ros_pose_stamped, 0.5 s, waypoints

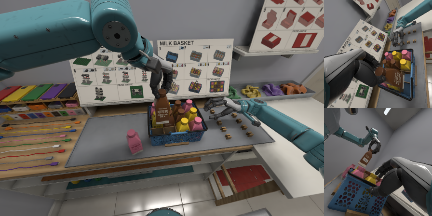R 483 -302 135, 5 84 -55, 24 52 82, 44, tips 15 17 124, 21 76 126, 4 76 125. L 468 -65 295, 0 0 -100, -67 74 0, 21, tips 15 -28 124, 21 -66 125, 4 -63 125. Camera 171 -14 511, 71 -13 -69, -18 -98 0
right_pose: {position: {x: 0.4826, y: -0.3018, z: 0.1348}, orientation: {x: -0.117, y: -0.871, z: -0.475, w: 0.036}}
right_gripper: {position: 0.0438}
right_thumb: {thumb_x: 0.0149, thumb_y: 0.0172, thumb_z: 0.1243}
right_index: {index_x: 0.0209, index_y: 0.0761, index_z: 0.1258}
right_middle: {middle_x: 0.0038, middle_y: 0.0759, middle_z: 0.1253}
left_pose: {position: {x: 0.4678, y: -0.0647, z: 0.2946}, orientation: {x: -0.359, y: 0.933, z: 0.000, w: 0.000}}
left_gripper: {position: 0.0214}
left_thumb: {thumb_x: 0.0147, thumb_y: -0.0279, thumb_z: 0.1239}
left_index: {index_x: 0.0211, index_y: -0.0660, index_z: 0.1253}
left_middle: {middle_x: 0.0036, middle_y: -0.0625, middle_z: 0.1252}

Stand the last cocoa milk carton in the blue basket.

right_pose: {position: {x: 0.4826, y: -0.3018, z: 0.1346}, orientation: {x: -0.117, y: -0.871, z: -0.475, w: 0.036}}
right_thumb: {thumb_x: 0.0148, thumb_y: 0.0174, thumb_z: 0.1243}
right_index: {index_x: 0.0214, index_y: 0.0760, index_z: 0.1253}
right_middle: {middle_x: 0.0039, middle_y: 0.0764, middle_z: 0.1253}
left_pose: {position: {x: 0.4585, y: -0.0972, z: 0.2903}, orientation: {x: -0.345, y: 0.939, z: 0.000, w: 0.000}}
left_gripper: {position: 0.0069}
left_thumb: {thumb_x: 0.0177, thumb_y: -0.0549, thumb_z: 0.1139}
left_index: {index_x: 0.0200, index_y: -0.0461, index_z: 0.1183}
left_middle: {middle_x: 0.0044, middle_y: -0.0530, middle_z: 0.1213}
